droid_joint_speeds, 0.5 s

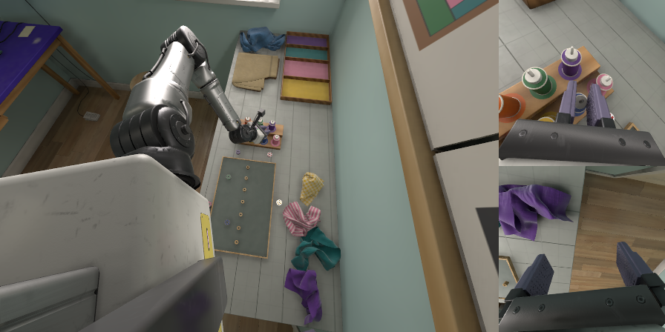R joints 15 69 -52 131 -129 79 -123, 293 -321 148, 0 0 -100, 0 -100 0, 94. L joints 19 79 -82 116 -27 -59 127, 336 488 107, 73 33 -60, 41 -91 1, 18. Torso joints 552. Head 79 69. Camera 171 55 816, 7 35 -93, 98 -20 0

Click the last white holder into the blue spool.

[0.00, 0.00, 0.00, 0.00, 0.00, 0.00, 0.00, 0.00, -0.04, -0.08, -0.01, -0.10, -0.05, 0.01, 0.04, 0.91, 0.000, 0.00, 0.00]
